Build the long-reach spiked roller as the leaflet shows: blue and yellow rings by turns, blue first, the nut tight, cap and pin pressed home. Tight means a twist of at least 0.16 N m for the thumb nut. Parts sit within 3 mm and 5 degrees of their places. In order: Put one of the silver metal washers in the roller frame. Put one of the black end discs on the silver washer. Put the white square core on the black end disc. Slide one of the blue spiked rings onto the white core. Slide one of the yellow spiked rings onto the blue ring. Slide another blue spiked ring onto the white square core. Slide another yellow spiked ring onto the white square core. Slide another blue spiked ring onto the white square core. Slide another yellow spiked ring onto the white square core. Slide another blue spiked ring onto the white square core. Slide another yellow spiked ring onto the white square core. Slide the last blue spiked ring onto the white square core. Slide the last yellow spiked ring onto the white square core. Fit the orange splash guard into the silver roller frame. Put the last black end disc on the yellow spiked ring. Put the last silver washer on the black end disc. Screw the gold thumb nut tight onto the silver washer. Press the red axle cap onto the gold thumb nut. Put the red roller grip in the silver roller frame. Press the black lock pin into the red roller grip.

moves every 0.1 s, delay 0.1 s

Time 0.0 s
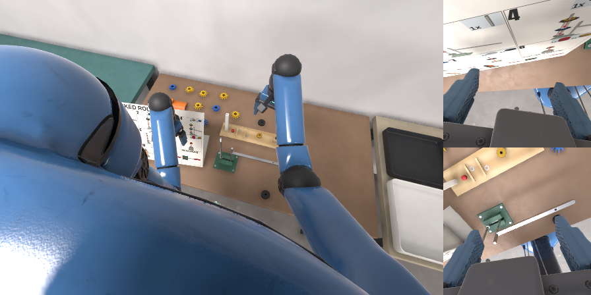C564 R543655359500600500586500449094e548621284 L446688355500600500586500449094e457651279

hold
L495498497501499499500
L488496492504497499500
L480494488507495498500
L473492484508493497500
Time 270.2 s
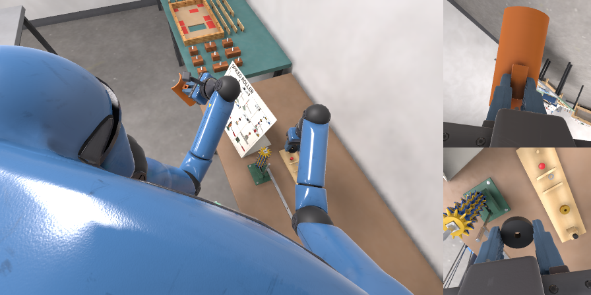C564 R568681341500600501600500502040e557639262 L465639381437556554456532416017e469649290

R460490507499495500500
R463495503
R467499497
R475503494
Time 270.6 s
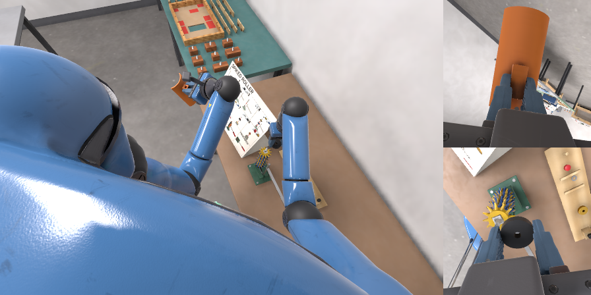C564 R551679342501600500600499507040e551638264 L465639381437556554456532416017e470649290

R484504495
R492503497
hold
hold
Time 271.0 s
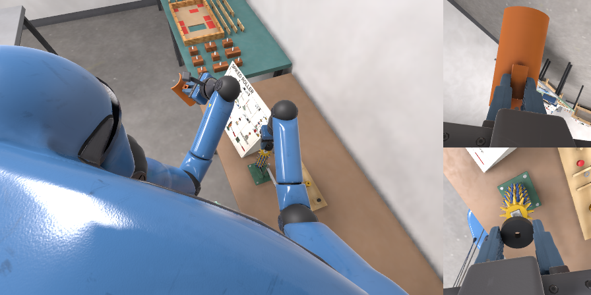C564 R546680341500600501600500507040e549639263 L465639381437556554456532416017e470649291

hold
hold
R500500500499499500500
R500502499
R500502499
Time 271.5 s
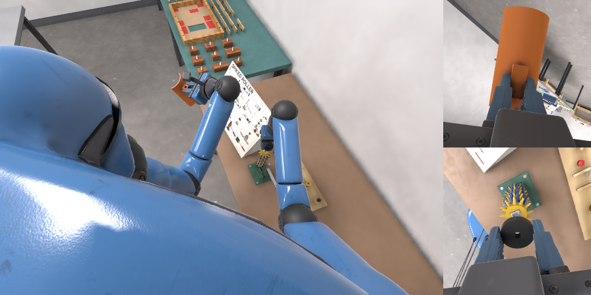C564 R546680341500600500600500507040e549638263 L465639381437556554456532416017e470649290

R500502500
R500502500
R500502500
R500502500
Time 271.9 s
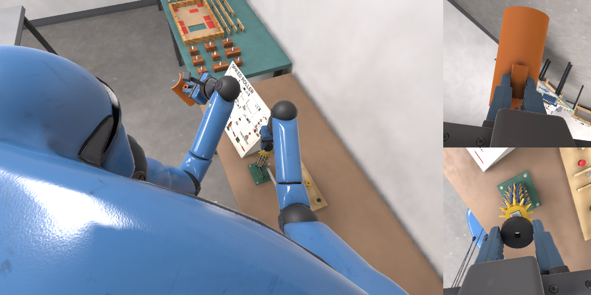C564 R546681341500600500600500507040e549639263 L465639381437556554456532416017e469649290

R500503500
R500504499
R500504499
R499505500
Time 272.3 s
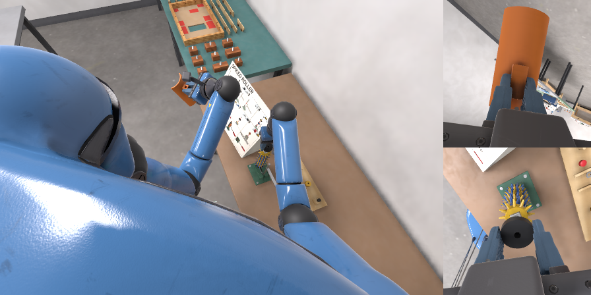C564 R547683341500600500600500507040e549639262 L465639381437556554456532416017e470649290

R499506500
R500505500
R500505500
R500505500
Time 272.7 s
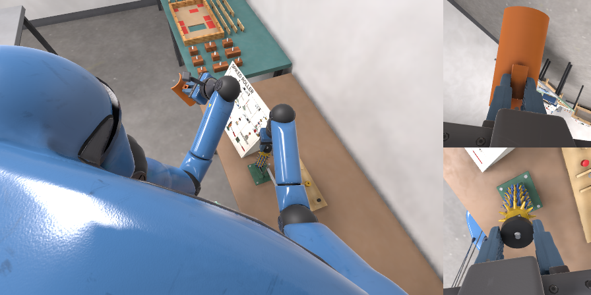C564 R546685341500600500600500507040e549639262 L465639381437556554456532416017e470649290

R500504499
R500502499
hold
hold
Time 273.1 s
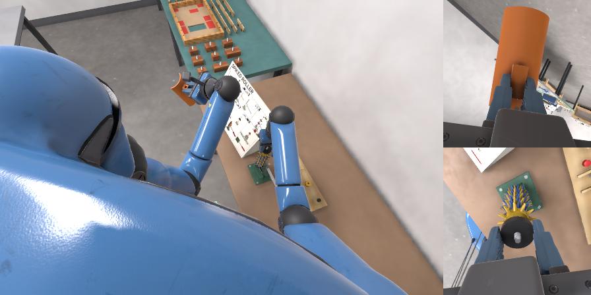C564 R546687341500600500600500507040e549639262 L465639381437556554456532416017e469649290

R500500500
hold
R500501500
hold
R500501500
R500501500
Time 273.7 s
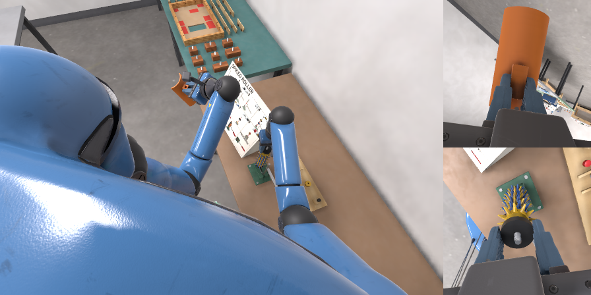C564 R546688341500600500600500507040e549639262 L465639381437556554456532416017e469649290

R500501500
R500502500
R500502500
R500503499
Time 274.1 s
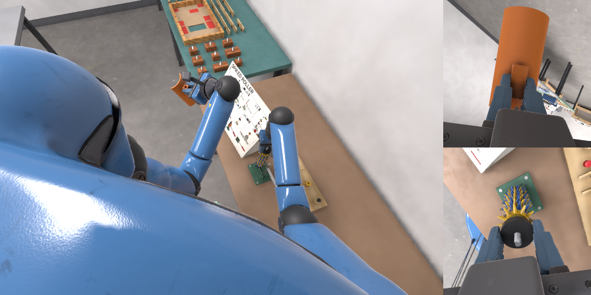C564 R546689341500600500600500507040e549639262 L465639381437556554456532416017e469649290

R500504499
R500504500
R500503500
R500502500
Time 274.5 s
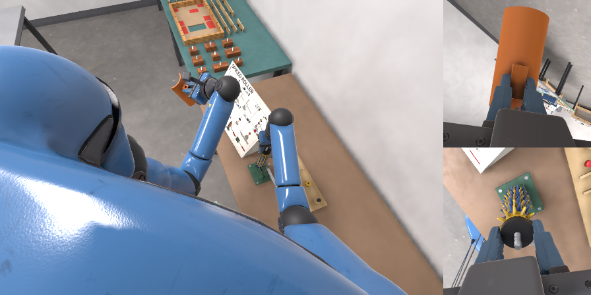C564 R546690341500600499600500507040e549639262 L465639381437556554456532416017e469649290

R500502500
hold
R500500500
hold
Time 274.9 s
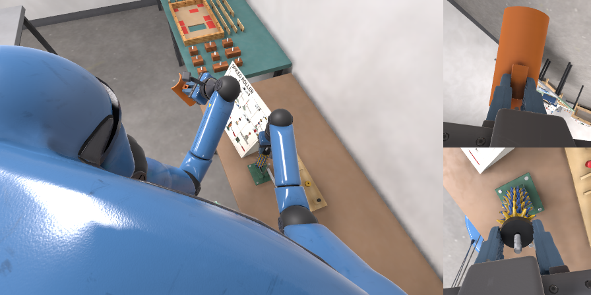C564 R546691341500600500600500507040e549639262 L465639381437556554456532416017e470649291

hold
R500500500500500500515
R500500500500500500512
hold
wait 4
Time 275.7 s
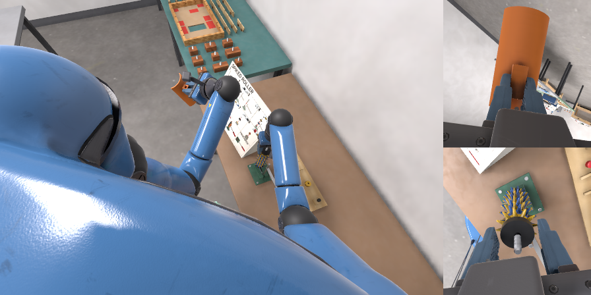C564 R546691341500600500600500507052e549639262 L465639381437556554456532416017e469649290

hold
R500488499
R501477499500500500503
R505472500
R511473501500499500494
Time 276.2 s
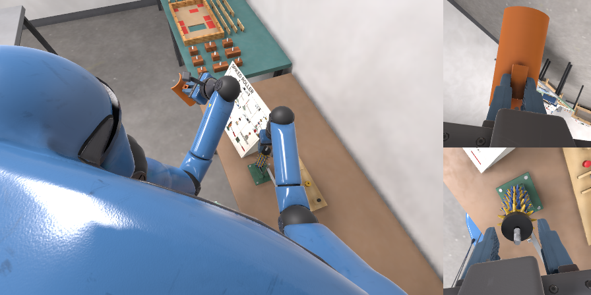C564 R547685341500600500600500507052e550639262 L465639381437556554456532416017e470649290

R523483503501497501500
R534497505501495501494
R540506505501494500500
R540510504500494499494
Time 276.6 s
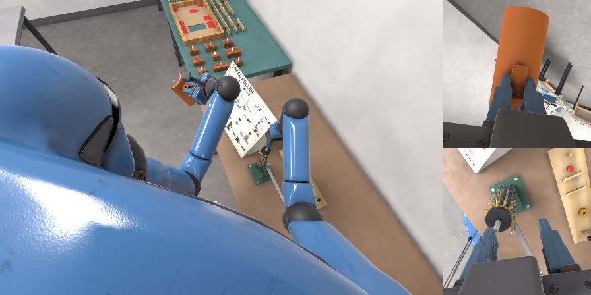C564 R559679343499600501599501513046e555638264 L465639381437556554456532416017e470649291

R537517502500494499494
R534523499500494500500
R533525498500495500494
R533525498500495499494
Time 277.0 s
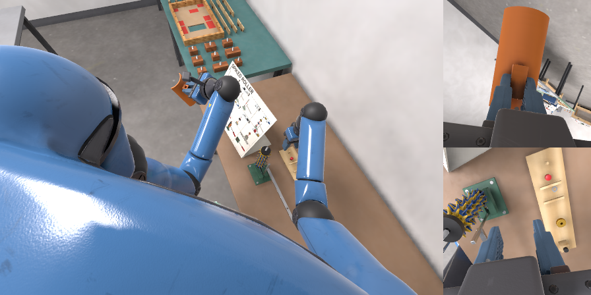C564 R575688343499600501598501522040e561637265 L465639381437556554456532416017e469649290

R533525498500494499500
R533526499500494500500
R531528500500496500500
R526530500500497499493
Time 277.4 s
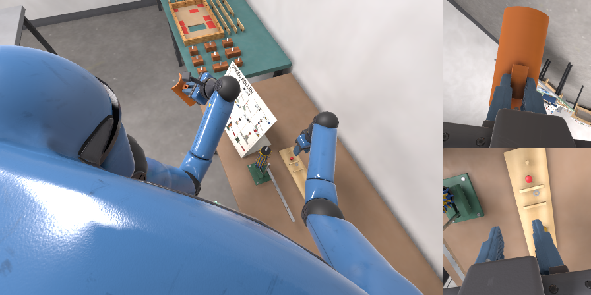C564 R590700343499600500595501530034e568634267 L465639381437556554456532416017e469649291

R519530500500498499500
R512529500
R508524499
R505517499
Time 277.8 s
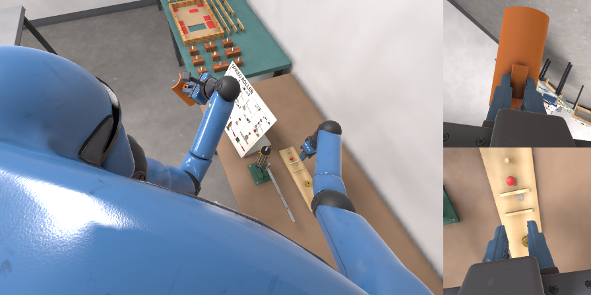C564 R597713343500600499595501532027e572629272 L465639381437556554456532416017e469649290

R503508500
hold
hold
hold
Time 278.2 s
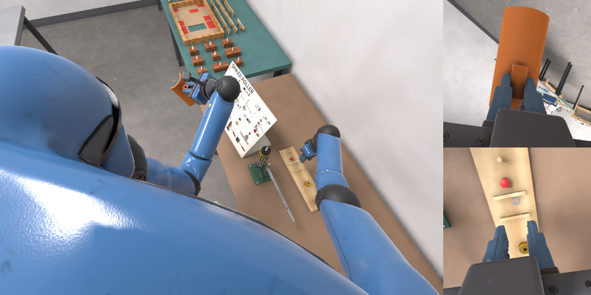C564 R599717343500600500595500532027e573628273 L465639381437556554456532416017e469649290

hold
hold
R500502500 L500502500
R500508500e500508500 L500508500e500508500
R500515500e500518499 L500515500e500517501
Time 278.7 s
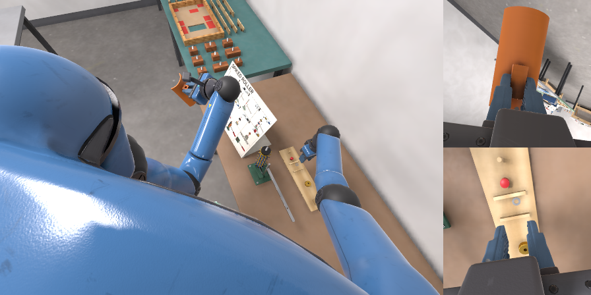C564 R599717343500600500595500532027e573628274 L465639381437556554457532416017e469649290

R500522500e500521500 L500521500e500521500
R500526501e501517504 L500525500e499521498
R500524500e501518503 L500525500e499521498
R500520500e500520500 L500521500e500520499
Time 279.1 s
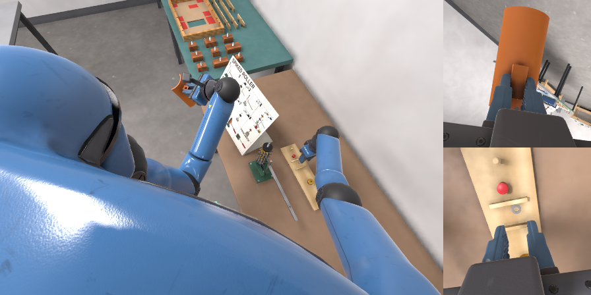C564 R599718343500600500595500532027e573627274 L465641381437556554456532416017e469649290

R500519499e500521499 L500519499e500520500
R500519499e500521499 L500518499e500520500
R500516500e499522498 L500516499e501520502
R500510500e498521496 L500510500e502516503
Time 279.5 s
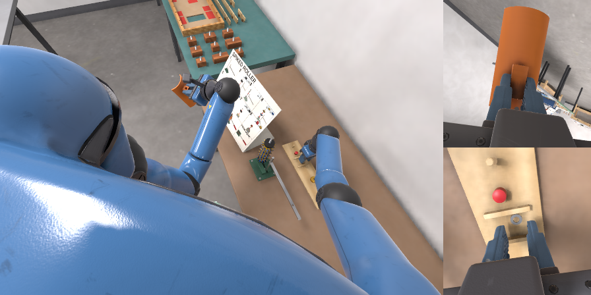C564 R599718343500600500595500532027e573627274 L465640381437556554456532416017e469649290

hold
hold
hold
hold
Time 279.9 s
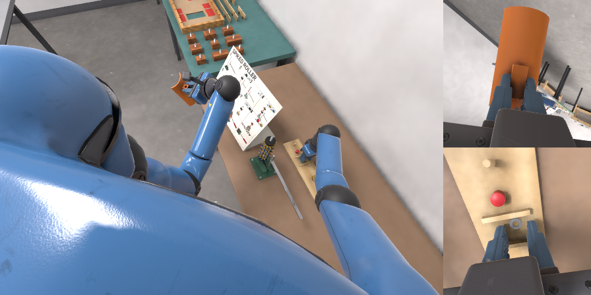C564 R599717343500600500595500532027e573628273 L465639381437556554456532416017e470649291

hold
R499501501
R499502502
R500502502
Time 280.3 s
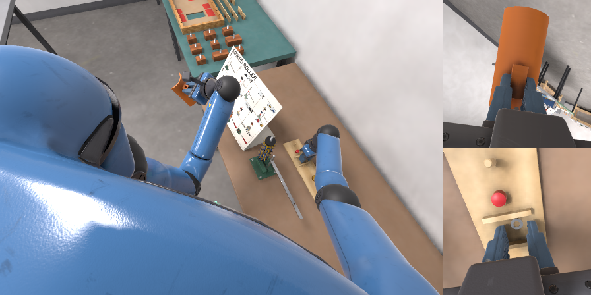C564 R598717343500600500595500532027e573627274 L465639381437556554456532416017e469649290

R500502501
R500502500
R499502499
hold
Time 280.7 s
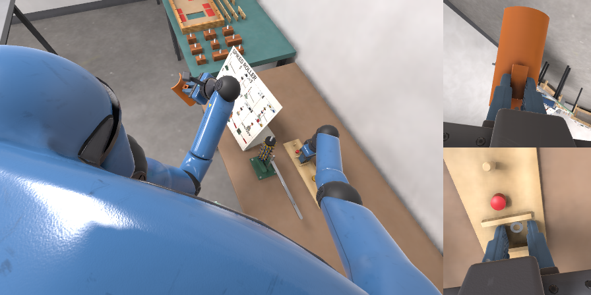C564 R598718343500600500595500532027e573626275 L465639381437556554456532416017e470649291

R500501500
hold
R500501500
R500501500
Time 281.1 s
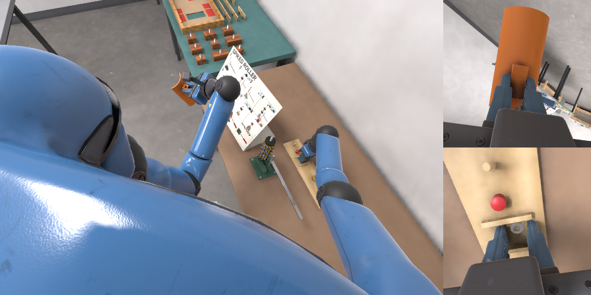C564 R598718343500600500595500532027e573626275 L465639381437556554456532416017e470649291

R500500500
hold
hold
hold
hold
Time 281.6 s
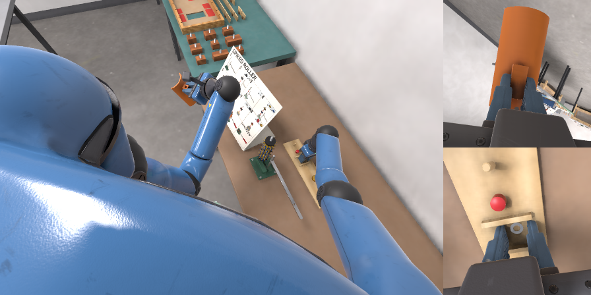C564 R598718343500600500595500532027e573626276 L465639381437556554456532416017e470649291

hold
R500500500500500500496
hold
R500500500500500500496
R500500500500500500496
hold
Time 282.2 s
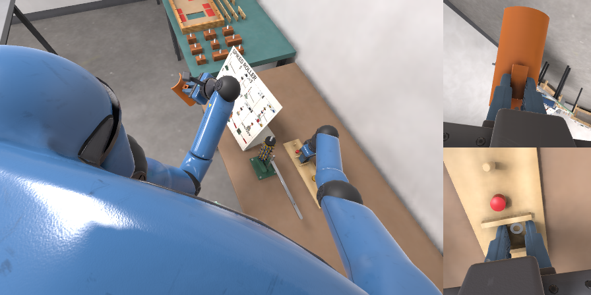C564 R598718344500600500595500532019e573626276 L465639381437556554456532416017e470649291

R500500500500500500496
hold
R499500499500500500496
hold
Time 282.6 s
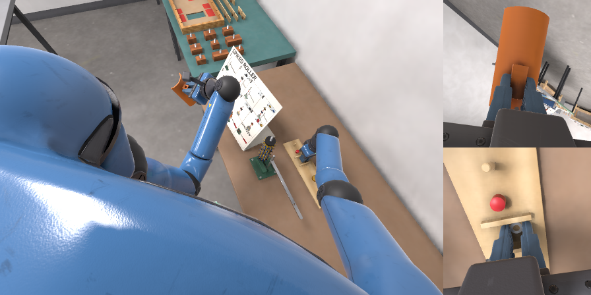C564 R598718343500600500595500532014e573626275 L465639381437556554456532416017e469649291

R500500500500500500496
R500500500500500500505
hold
hold
R500498500 L500498500
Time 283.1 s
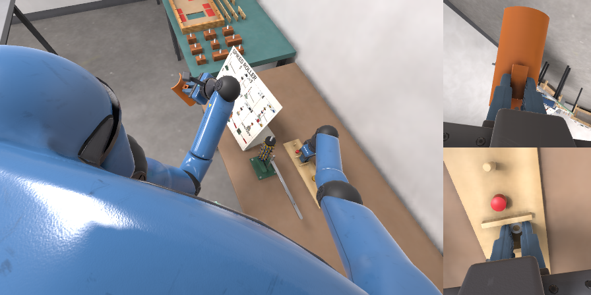C564 R598718343500600500595500532014e573626275 L465639381437556554456532416017e470649291

R500492500e500493500 L500492500e500493500
R500484500e500484500 L500484499e500484500
R500477499e500481498 L500478499e500479501
R500474499e499483496 L500474499e501478502
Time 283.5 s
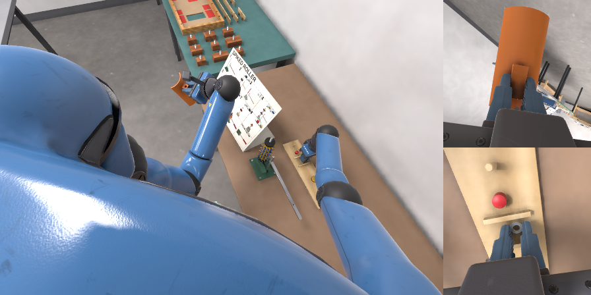C564 R598718343500600500595500532014e573625274 L465638381437556554456532416017e470647291

R500476499e499482497 L499475499e501479502
R500480500e500480500 L500480500e500480500
R500481500e500480500 L500481500e500480500
R500481500e500480500 L500481500e500480499
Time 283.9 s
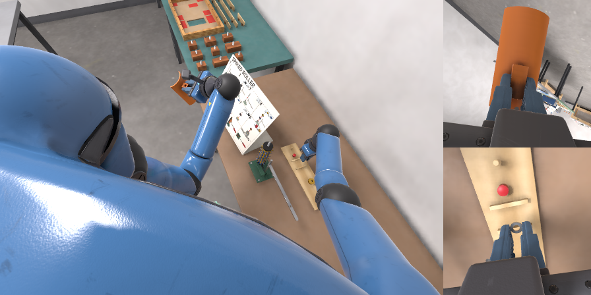C564 R598717343500600500595500532014e573626274 L465637381437556554456532416017e470647292

R500482500e501478502 L500482500e499480499
R500487500e502476505 L500487499e498482497
R500494500
hold
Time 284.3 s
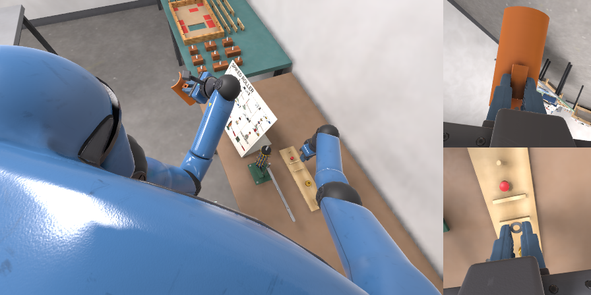C564 R598718343500600500595500532014e573626276 L465639381437556554456532416017e469649290

hold
hold
hold
R493492499
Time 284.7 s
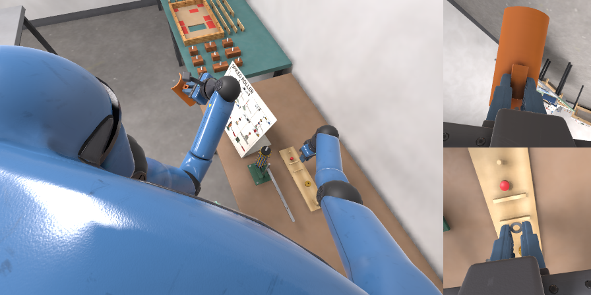C564 R598718343500600500595500532014e573626275 L465639381437556554456532416017e469649290

R486483498
R480475498
R477470498
R475469498
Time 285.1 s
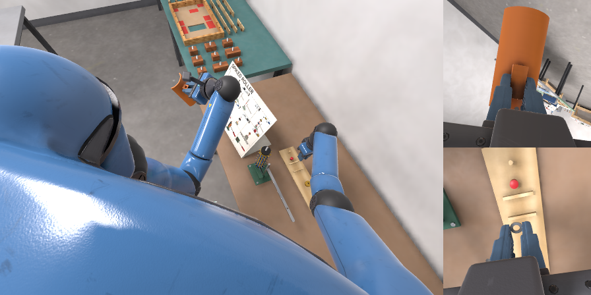C564 R592710343500600500595500532014e567634268 L465639381437556554456532416017e469649291

R475469499
R474468499
R474469498
R473471499
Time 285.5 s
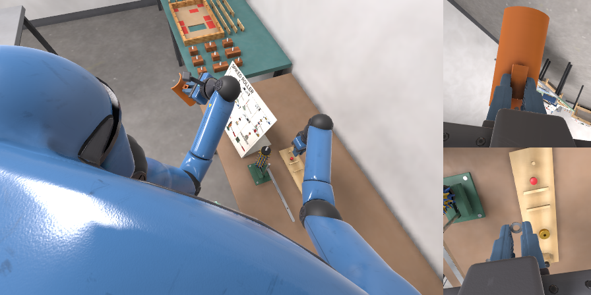C564 R581696342500600500595500532014e562637264 L465639381437556554456532416017e470649290

R471473500
R468476500500499500500
R465479500
R465481500
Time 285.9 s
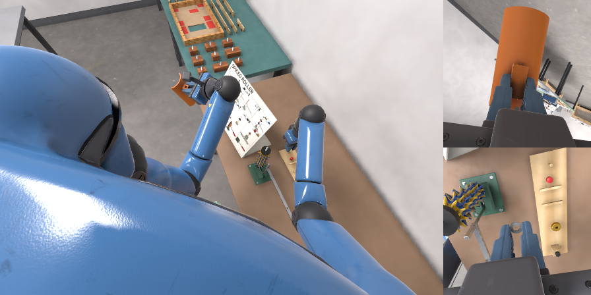C564 R567685342501600500594499533014e556638264 L465639381437556554456532416017e470649291

R465484498
R467491495
R471498493
R478502493
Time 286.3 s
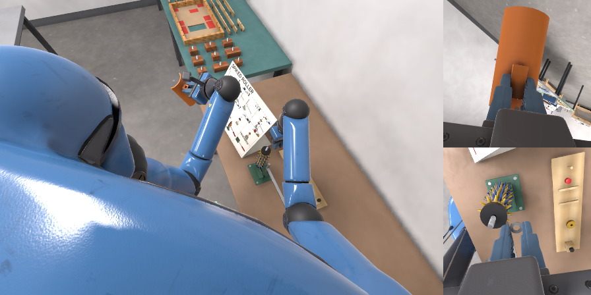C564 R552679341501600500594499533014e551639262 L465639381437556554456532416017e470649290

R486504495
R493503498
hold
hold
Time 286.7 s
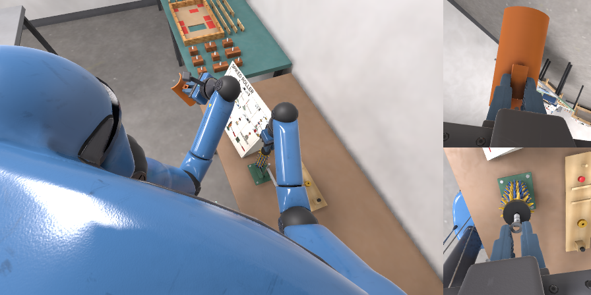C564 R547681339500600500594500533014e550640261 L465639381437556554456532416017e470649291

hold
hold
R502500500
R502501500
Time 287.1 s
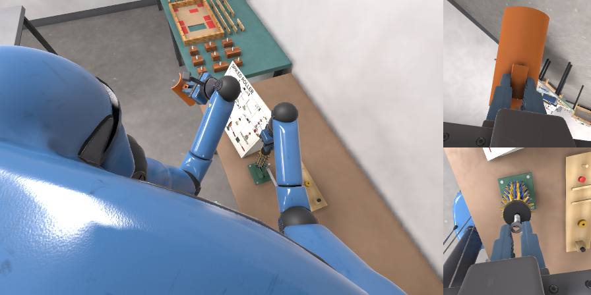C564 R547681339500600500594500533014e550640261 L465639381437556554456532416017e470649291

hold
R500501499
R500501500
R500501500
